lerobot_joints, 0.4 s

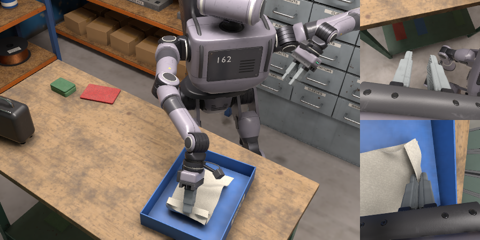R joints 98 15 -111 31 -93 60 -36, 735 -299 54, 54 -21 -82, 67 -49 56, 5. L joints 151 65 -120 128 133 -58 166, 334 155 199, 22 -60 -77, -94 -34 -1, 29. Torso joints 264. Camera 1512 -472 1146, -73 13 -67, 17 99 1
{"right_j1.pos": 98.5, "right_j2.pos": 14.9, "right_j3.pos": -110.5, "right_j4.pos": 31.2, "right_j5.pos": -93.0, "right_j6.pos": 60.0, "right_j7.pos": -35.6, "right_grip.pos": 5, "left_j1.pos": 151.4, "left_j2.pos": 65.2, "left_j3.pos": -120.1, "left_j4.pos": 128.2, "left_j5.pos": 133.2, "left_j6.pos": -58.3, "left_j7.pos": 166.2, "left_grip.pos": 31, "t1.pos": 263.6}

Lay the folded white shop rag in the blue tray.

{"right_j1.pos": 98.8, "right_j2.pos": 15.5, "right_j3.pos": -111.1, "right_j4.pos": 32.4, "right_j5.pos": -93.6, "right_j6.pos": 60.5, "right_j7.pos": -33.4, "right_grip.pos": 4, "left_j1.pos": 151.4, "left_j2.pos": 65.1, "left_j3.pos": -120.1, "left_j4.pos": 128.2, "left_j5.pos": 133.2, "left_j6.pos": -58.3, "left_j7.pos": 166.2, "left_grip.pos": 31, "t1.pos": 263.6}
